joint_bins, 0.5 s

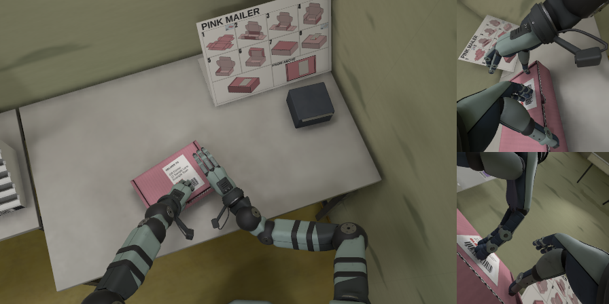R joints 47 41 96 97 -50 28 -136, 627 -146 916, 85 10 -52, 51 13 85, 81, tips 13 -6 104, 18 89 104, 4 89 105, -11 90 102. L joints 114 -1 40 80 16 -9 -51, 564 -47 882, 0 8 -100, -61 79 6, 81, tips 12 11 103, 18 -89 104, 3 -89 105, -11 -90 102. Torso joints 713. Base. Camera 258 -30 2143, 29 -15 -95, -46 -89 0

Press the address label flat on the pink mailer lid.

127 127 127 126 127 127 129 255 128 128 128 128 128 128 128 128 128 128 128 128 127 127 127 127 128 128 128 255 128 128 128 128 128 128 128 127 127 128 128 128 128 128 128 128
